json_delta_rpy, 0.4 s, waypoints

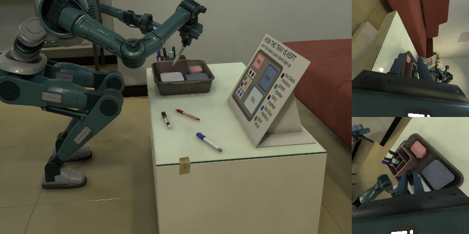R 518 -67 612, -2 66 -75, 83 -41 -38, 16. L 439 352 581, 80 -51 -30, 0 -51 86, 38. Base. Camera 328 -1795 988, 7 92 -38, 100 -9 -4

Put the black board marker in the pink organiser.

{"right": {"position": {"x": 0.3, "y": 77.9, "z": 29.4}, "rotation": {"roll": 15.4, "pitch": -12.3, "yaw": 15.6}, "grip": 0.09}, "left": {"position": {"x": 0.0, "y": 0.1, "z": 0.4}}, "base": {"forward": 0.0, "left": -0.1, "turn_left": 0.0}}
